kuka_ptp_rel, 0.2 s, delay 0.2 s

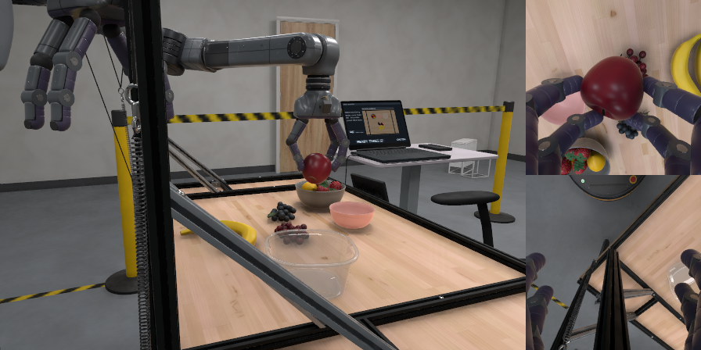R joints 56 25 -64 127 70 -115 0, 452 31 348, 0 0 -100, 0 100 0, 151, tips 22 -87 176, 22 87 176, -22 87 176, -22 -87 176. L joints 9 68 -13 97 70 -89 42, 556 563 196, 0 -4 -100, -86 -52 2, 63, tips 23 40 175, 22 -42 176, -22 -21 175, -22 23 175. Torso joints 755. Camera 858 -335 374, -44 87 -22, 90 44 -1

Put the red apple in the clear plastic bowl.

L: PTP_REL {A1 1.35, A2 -2.64, A3 -1.01, A4 1.73, A5 -0.30, A6 0.52, A7 1.30}
L: GRIP(48.0)
